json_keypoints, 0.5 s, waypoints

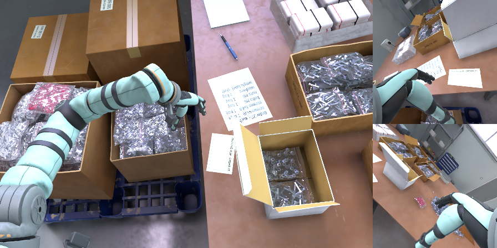R 398 80 350, 0 0 -100, 100 0 0, 81, tips 13 -10 103, 18 89 104, 3 89 105. L 441 504 146, -12 -20 -97, -82 -54 21, 81, tips 13 10 103, 18 -89 104, 3 -90 105. Camera 501 58 941, -7 48 -88, 99 -5 -11
{"right": {"points": [398.1, 80.1, 469.9, 347.6, 79.9, 350.0, 448.2, 80.0, 349.8], "thumb": [12.6, -10.2, 103.3], "index": [17.8, 89.0, 104.3], "middle": [3.4, 89.5, 105.3]}, "left": {"points": [454.8, 528.6, 262.3, 399.8, 477.3, 156.1, 481.9, 531.6, 135.1], "thumb": [12.7, 10.4, 103.3], "index": [17.8, -89.1, 104.3], "middle": [3.4, -89.5, 105.2]}}

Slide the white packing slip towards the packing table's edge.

{"right": {"points": [398.2, 79.8, 469.6, 347.5, 79.6, 349.7, 448.1, 79.7, 349.5]}, "left": {"points": [523.2, 448.7, 187.7, 462.5, 405.5, 81.0, 542.8, 462.3, 59.8], "thumb": [12.7, 10.3, 103.3]}}
